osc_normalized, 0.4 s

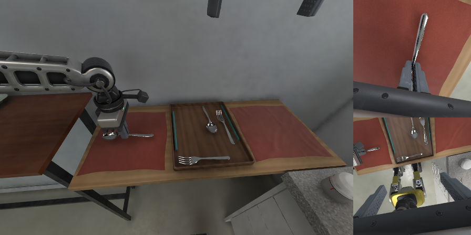R 316 -129 381, 0 0 -100, 0 -100 0, 110. L 407 142 48, 0 0 -100, -100 2 0, 5. Base. Head -5 45. Camera 121 -7 395, 71 -6 -71, -9 -100 0

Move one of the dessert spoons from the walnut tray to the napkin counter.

[0.000, 0.000, 0.000, 0.000, 0.000, 0.000, -1.00, 0.001, 0.011, -0.134, 0.002, -0.001, 0.007, 0.91, 0.000, 0.000, 0.000, 0.000, 0.000]
